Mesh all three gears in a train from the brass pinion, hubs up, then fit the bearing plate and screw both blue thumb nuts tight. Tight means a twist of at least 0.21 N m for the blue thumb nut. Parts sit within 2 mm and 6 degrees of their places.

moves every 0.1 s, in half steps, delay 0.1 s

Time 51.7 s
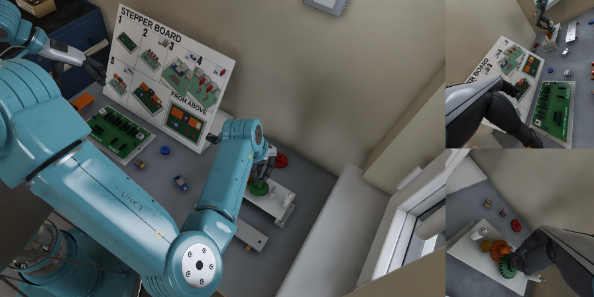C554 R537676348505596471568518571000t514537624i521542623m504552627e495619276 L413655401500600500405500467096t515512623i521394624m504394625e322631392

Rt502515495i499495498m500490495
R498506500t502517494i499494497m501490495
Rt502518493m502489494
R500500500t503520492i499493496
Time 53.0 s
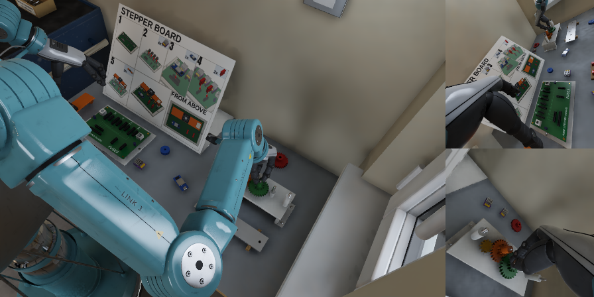C554 R537676348505596471568518571000t514537625i522540622m504553626e495619276 L413655401500600500405500467096t515512623i521394624m504394625e322631392

Rt500498500i500502501m500502500
Rt501498499i501503501m501502499
Rt501497499i503508502m501505499
Rt501492500i503519503m500511499
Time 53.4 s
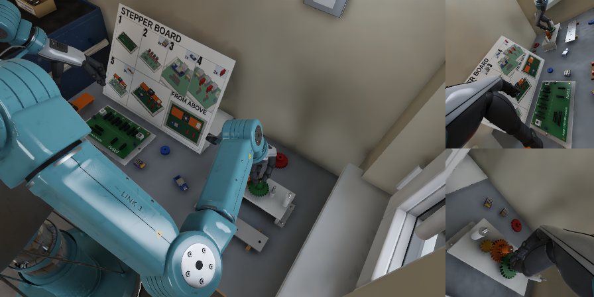C554 R537677348505596471568518571000t514533624i522540622m505556626e495619276 L413655401500600500405500467096t515512623i521394624m504394625e322631392

R500500500t501488500i502524503m500516499
Rt501488501i500524502m500513500
Rt500493500i499516500m500507500
Rt500498500i498509500
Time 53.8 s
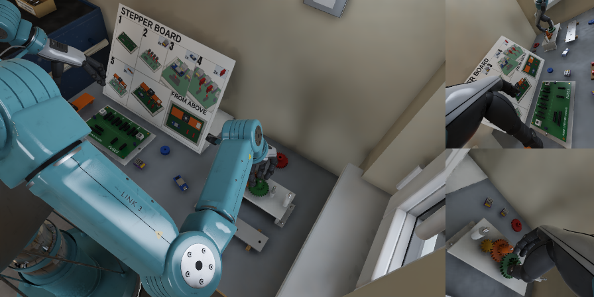C554 R537677348505596471568518571033t515521625i523568626m505571625e495619276 L413655401500600500405500467096t515512623i521394624m504394625e322631392

Rt500501500
hold
Ri499501500
R500494500t500499500m500501500
R500484500t500499500
